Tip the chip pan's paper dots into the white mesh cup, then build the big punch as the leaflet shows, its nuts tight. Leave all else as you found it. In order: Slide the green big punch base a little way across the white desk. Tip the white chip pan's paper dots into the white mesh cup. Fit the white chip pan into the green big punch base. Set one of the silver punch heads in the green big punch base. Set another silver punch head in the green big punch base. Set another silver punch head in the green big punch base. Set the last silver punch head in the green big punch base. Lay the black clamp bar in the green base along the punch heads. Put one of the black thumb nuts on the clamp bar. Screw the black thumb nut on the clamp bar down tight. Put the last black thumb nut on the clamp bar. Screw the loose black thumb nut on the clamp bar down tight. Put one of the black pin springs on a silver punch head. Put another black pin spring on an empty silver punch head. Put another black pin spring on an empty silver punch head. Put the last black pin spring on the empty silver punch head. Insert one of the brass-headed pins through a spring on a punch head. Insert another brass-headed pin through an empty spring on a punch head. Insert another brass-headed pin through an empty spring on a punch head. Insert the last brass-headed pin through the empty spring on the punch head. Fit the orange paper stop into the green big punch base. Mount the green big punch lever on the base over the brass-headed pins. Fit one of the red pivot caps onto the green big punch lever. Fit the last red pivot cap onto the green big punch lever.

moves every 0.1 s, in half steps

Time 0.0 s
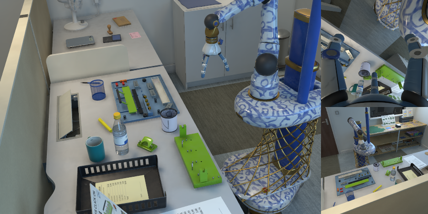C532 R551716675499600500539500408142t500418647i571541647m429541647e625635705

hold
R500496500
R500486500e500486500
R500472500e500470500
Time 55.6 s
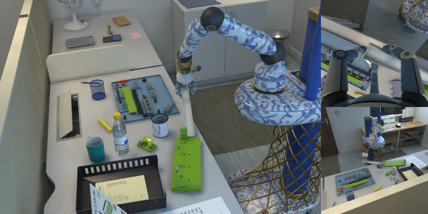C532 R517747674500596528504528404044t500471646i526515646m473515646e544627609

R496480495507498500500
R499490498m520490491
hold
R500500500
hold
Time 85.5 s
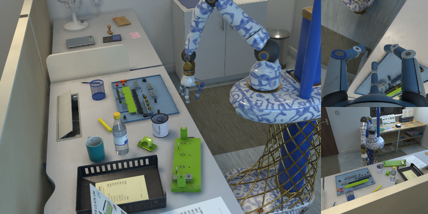C532 R521756671500600501402500478051t500466647i529517647m471517647e551618660

B534459500
B538454500
B541451499
B543448500
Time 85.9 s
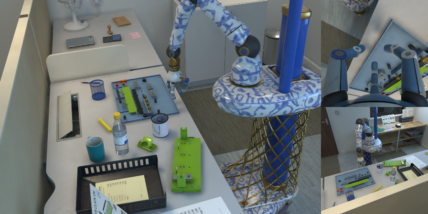C532 R501756686500600501402500478051t500466647i529517647m471517647e531618675

B542448500
B540452500
B537456500
B533460500
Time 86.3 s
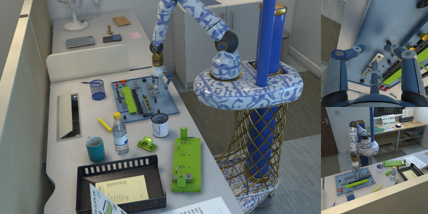C532 R480756703500600501402500478051t500466647i529517647m471517647e510618692

B526467500
B520476500
B513485500
hold
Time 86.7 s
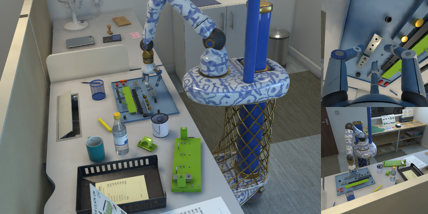C532 R468756712500600500402501478051t500466647i529517647m471517647e499618700

hold
hold
hold
hold
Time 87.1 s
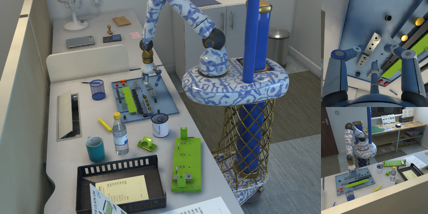C532 R468756712500600501402500478051t500466647i529517647m471517647e499618700

hold
R500504500
R500510500
R501514502
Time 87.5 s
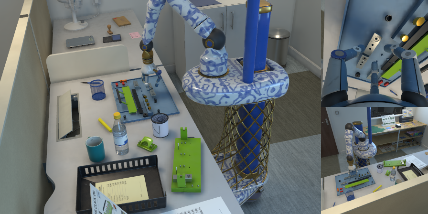C532 R469757712500600501402500478051t500466647i529517647m471517647e498619701

R501512502498498501500
hold
R502502499
hold
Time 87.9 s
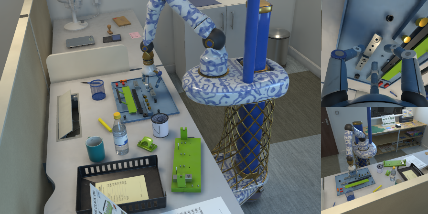C532 R469759712500600500403500477051t500466647i529517647m471517647e498620702

hold
hold
R500512500
R502526499
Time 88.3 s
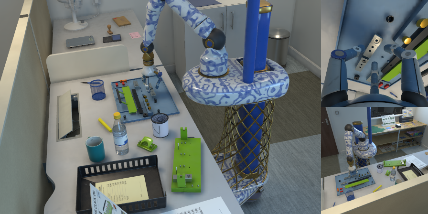C532 R469761712500600500403500477051t500466647i529517647m471517647e497621702

R503538500
R503542500
R500534500
R498522501
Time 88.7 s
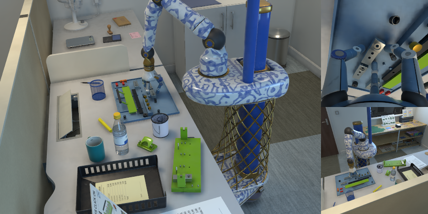C532 R469768712500600500403500477051t500466647i529517647m471517647e493627704

R500510500
hold
hold
Rt500506500i495497500m505497500
hold
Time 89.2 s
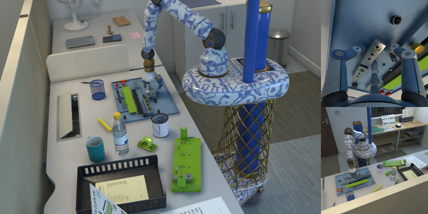C532 R469769712500600500403500477049t500468647i528517647m472517647e492628704

Rt500506500i495497500m505497500
Rt500506500i495497500m505497500
Rt500506500i495497500m505497500
Rt500502499i495497499m503498499
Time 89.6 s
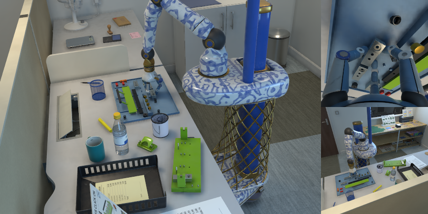C532 R469769712500600500403500477036t500474648i523514647m477514647e492628704

Ri494496499m500499499
hold
Rt500505499i497497499m504497499
Rt500509497i495496497m509494497
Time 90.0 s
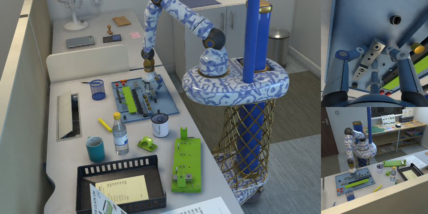C532 R469769712500600500403500477034t500474647i519512647m478513647e492628704

Rt500512496i491493495m512492495
hold
Rt500512496m506492497
Rt500511496i496493497m503493498
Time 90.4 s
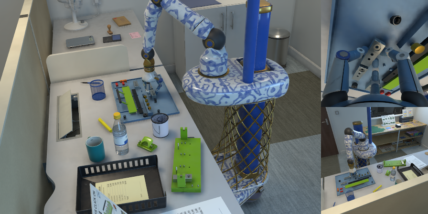C532 R469769712500600500403500477027t500475647i515512645m484512645e492628704

Ri497492497m502492498
R500494500
R500482500
R500470500
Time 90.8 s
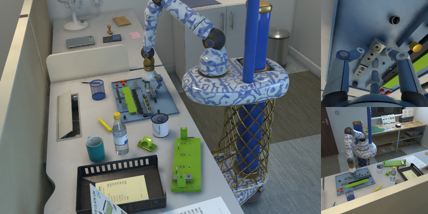C532 R469767712500600500403500477027t500475647i515512645m484512645e493627704

R500460500i498492498m502492498
R500466500
R500480500i499491498
hold
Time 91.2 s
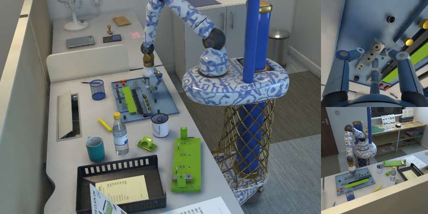C532 R469761712500600500403500477027t500474647i516511645m484511645e496622702

hold
Ri493494497m506494497
hold
hold
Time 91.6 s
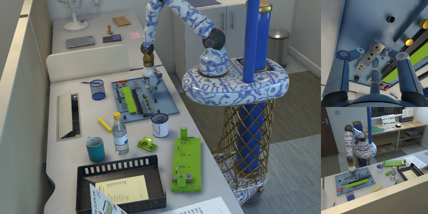C532 R469761712500600500403500477026t500474647i514512645m485511645e496622702

R502482493502498499500
R505460484502496499500i496493497
R508436467500492500500
R512422449500488500500
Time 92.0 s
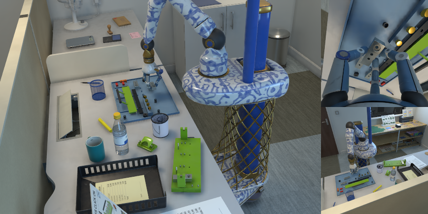C532 R470752707500600500404500473025t500474647i513512645m486511645e500616698

R517436425500482500500
R522460405499476498500
R523482389499472498500i497492497m503493497
R523492382500472500500
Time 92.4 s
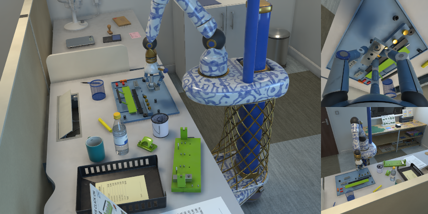C532 R475744686500600501410500456025t500474647i513511645m486511645e506607685

R522498380500472500500
R519500377499470498500
R519498380499470498500
R520498381500472500500
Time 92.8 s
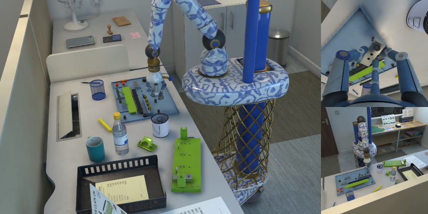C532 R479744660500600501422500438025t500474647i513511645m486511645e506605669

R527498384500472500500
R531498386499472498500i498492497
R535498388499472498500
R539500387500470500500
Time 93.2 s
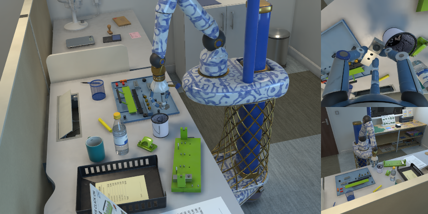C532 R485744638500600501434501425025t500474647i514511644m486511645e509605653

R544500387498470501500i496494497m505494497
R545498388498472501500
R546498390500472500500
R545498393499472498500
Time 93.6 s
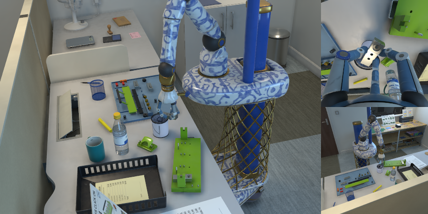C532 R496744611499600502454501411024t500474647i513511644m486511645e514607638

R540498389499472498500
R537498384498470501500
R536500382498470501500
R534502384498472501500
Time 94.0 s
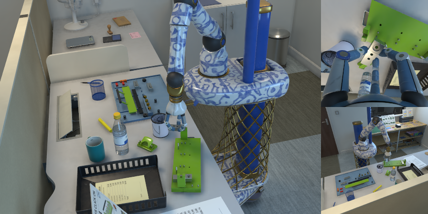C532 R504745586499600501474501403024t500474647i513511644m487512644e519611626

R529516400499476498500
R523532416499480498500
R515550439498484501500
R511560457498488501500
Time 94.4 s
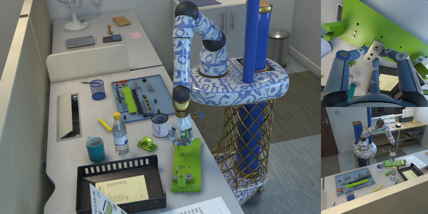C532 R508751571499600502487502401024t500474647i513511644m487512644e519621614

R507552472
R504534485498496501500m503493498
R501514494
hold
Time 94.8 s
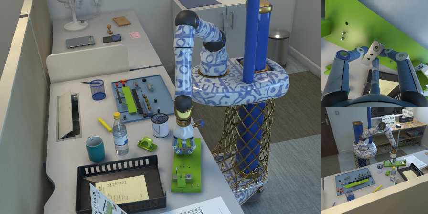C532 R510759567499600501491501400024t500474647i513511644m487511645e518628608

R498498501
hold
hold
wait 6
R501500502504500502500i497493498m503492497
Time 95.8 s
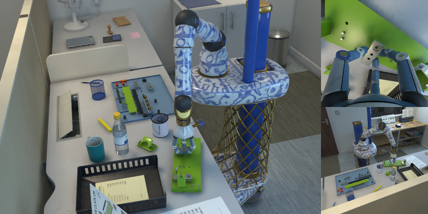C532 R510759567498600501490501400024t500474647i513511644m487511645e518628608

R503504500506498505500
R502506499506498505500
R502506499504498505500i496494497m504494497
R501510502
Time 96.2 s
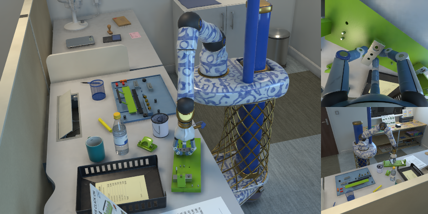C532 R510761567495600505492504400024t500474647i513511644m487511645e521629606

R501512502
R500514500
R500518500
hold
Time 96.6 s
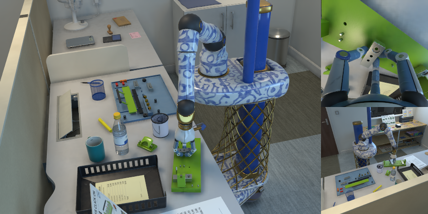C532 R510763567495600505492505400021t500474647i510511643m489511643e521631605

hold
hold
R500500500
R500494500
R500488500
